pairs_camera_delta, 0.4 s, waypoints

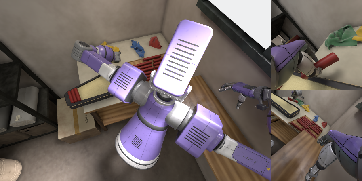R 498 41 713, -1 51 86, -43 -78 46, 96, tips 15 -12 123, 21 106 124, 4 106 125, -13 107 122. L -283 -215 1147, -24 41 88, 91 40 6, 11, tips 15 -29 124, 15 -64 125, 7 -45 63, -10 -43 55. Base. Camera 1006, 0 -51 -86

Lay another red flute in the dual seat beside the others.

R: position x=+0 y=+0 z=+0 | L: position x=-95 y=+100 z=-61 rotation rx=+0.4 ry=-19.1 rz=-18.3 grip=-11 thumb thumb_x=+0 thumb_y=-8 thumb_z=-2 index index_x=+1 index_y=+8 index_z=-2 middle middle_x=+0 middle_y=+0 middle_z=+0 ring ring_x=+0 ring_y=+0 ring_z=+0 | base forward=+0 left=+0 turn_left=+0.0
